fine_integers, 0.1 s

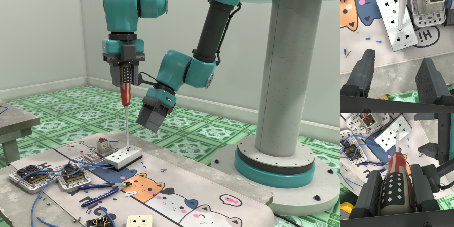R 687 -111 515, 0 0 -100, -96 27 0, 36. L 623 -101 380, 55 -4 -83, -23 -97 -10, 56. Camera 1073 484 660, -64 -70 -32, -74 67 1
68655,-11135,51463,19010,-24990,-16,3599,62267,-10135,38025,-29499,3961,-9008,5603

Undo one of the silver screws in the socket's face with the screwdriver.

68166,-11227,49763,18993,-24990,-43,9,62293,-10141,37980,-29501,3962,-9002,5603
